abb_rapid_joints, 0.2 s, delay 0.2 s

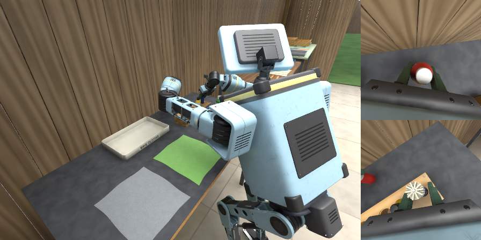R joints 108 16 -66 87 43 -91 57, 666 -54 103, 57 3 -82, 5 -100 1, 36. L joints 125 20 -95 59 -106 67 -134, 757 181 73, 47 4 -88, 6 -100 -1, 42. Torso joints 323. Base. Camera -367 672 646, 76 -40 -51, -48 -88 -3
T_ROB_R: MoveAbsJ [108.0,15.6,-66.0,86.7,43.2,-90.7,57.1], vmax, fine, tool0;
T_ROB_R: g_MoveTo 35.7;
T_ROB_L: MoveAbsJ [125.2,20.4,-95.2,58.9,-106.0,67.4,-133.7], vmax, fine, tool0;
T_ROB_L: g_MoveTo 42.3;
Set_torso [323.0];
Set_base [0.0,0.0,0.0];

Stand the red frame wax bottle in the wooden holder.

T_ROB_R: MoveAbsJ [111.7,17.5,-63.9,94.1,48.3,-98.0,59.3], vmax, fine, tool0;
T_ROB_L: MoveAbsJ [128.7,21.0,-94.1,61.2,-104.5,71.3,-133.7], vmax, fine, tool0;
T_ROB_L: g_MoveTo 32.5;
Set_base [0.0,0.1,0.0];
